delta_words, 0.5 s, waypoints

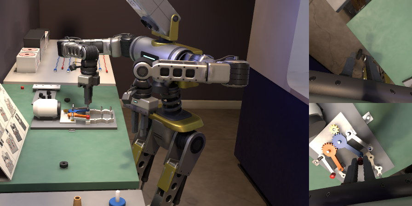R -242 572 1608, 0 100 0, 26 0 96, 14. L -14 516 1192, 0 100 0, -74 0 68, 26. Base. Camera 1547, 2 33 94, 100 -7 0

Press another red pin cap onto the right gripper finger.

R left 1 down 13 away 1 close 7 L right 0 tipaway 0
